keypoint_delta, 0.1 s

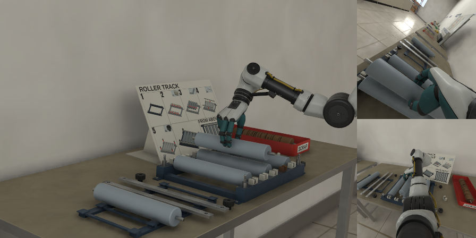R 198 409 1732, -2 100 -4, -62 -4 -79, 41, tips 15 19 124, 23 76 125, 6 76 125, -10 43 56, -22 42 51. Base. Camera 532, 1 19 98, 100 -5 0

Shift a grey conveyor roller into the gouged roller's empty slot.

R487499482490500489509502513t503534489i499484497m500483495r500500500l500500500
